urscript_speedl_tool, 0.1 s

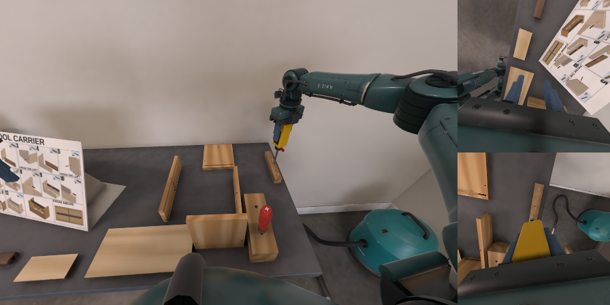R 204 357 524, 0 100 1, 89 0 45, 42. L -479 270 213, 0 100 -1, -16 1 99, 40. Base. Head -11 40. Camera 552, 0 64 77, 100 0 0

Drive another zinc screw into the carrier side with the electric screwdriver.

speedl(in_tool([0.000, 0.000, -0.011, 0.00, 0.00, 0.00]), a=5) # right
rq_move(181) # right
speedl(in_tool([0.000, 0.000, 0.000, 0.00, 0.00, 0.00]), a=5) # left
rq_move(163) # left
set_base([0.000, 0.000, 0.00])
set_head([0.00, 0.00])
